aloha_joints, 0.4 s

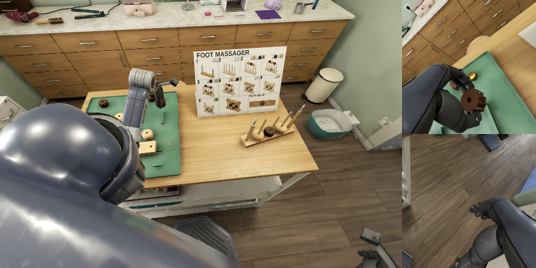R joints 35 -10 0 136 0 -100 0, 276 -328 939, -17 12 -98, 80 -56 -21, 96, tips 15 -12 123, 21 106 124, 4 106 125, -13 107 122, -28 104 102. L joints 72 32 -43 95 12 -83 17, 449 509 956, 0 0 -100, -75 -66 0, 41, tips 15 -18 124, 24 -74 125, 6 -75 125, -10 -42 57, -22 -41 51. Torso joints 647. Base. Head 33 56. Camera 92 40 1497, 47 31 -83, 55 -83 0
[1.255, 0.562, -0.742, 1.667, 0.216, -1.443, 0.298, 0.43, 0.015, -0.018, 0.124, 0.024, -0.074, 0.125, 0.006, -0.075, 0.125, -0.010, -0.042, 0.057, -0.022, -0.041, 0.051, 0.617, -0.181, -0.003, 2.366, -0.001, -1.748, 0.001, 1.00, 0.015, -0.012, 0.123, 0.021, 0.106, 0.124, 0.004, 0.106, 0.125, -0.013, 0.107, 0.122, -0.028, 0.104, 0.102, 0.647, 0.000, 0.000, 0.000, 0.584, 0.970]

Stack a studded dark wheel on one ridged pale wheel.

[1.108, 0.591, -0.823, 1.810, 0.196, -1.595, 0.439, 0.27, 0.015, -0.029, 0.122, 0.023, -0.068, 0.124, 0.006, -0.069, 0.123, -0.010, -0.042, 0.057, -0.021, -0.041, 0.051, 0.617, -0.180, -0.002, 2.367, 0.000, -1.750, 0.001, 1.00, 0.015, -0.012, 0.123, 0.021, 0.106, 0.124, 0.004, 0.106, 0.125, -0.013, 0.107, 0.122, -0.028, 0.104, 0.102, 0.647, 0.000, 0.000, 0.000, 0.583, 0.969]
